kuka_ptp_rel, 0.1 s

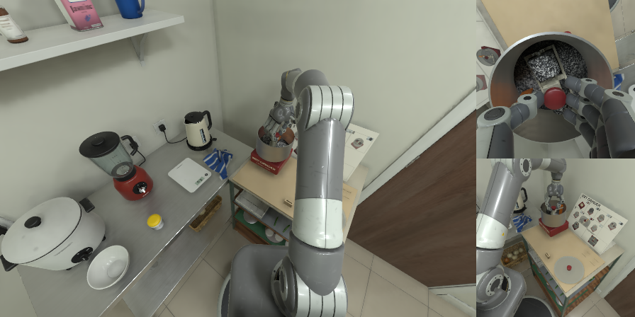R joints 1 43 -2 70 -17 83 -149, 721 -1 1133, -3 8 -100, -51 86 8, 32, tips 0 -30 176, 30 23 177, 0 26 178, -30 25 178. Torso joints 880. Base. Camera 18 161 1745, 64 4 -76, 6 -100 0

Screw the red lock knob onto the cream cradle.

PTP_REL {A1 -1.56, A2 -0.52, A3 -2.24, A4 1.00, A5 1.80, A6 -1.36, A7 10.58}
GRIP(17.2)
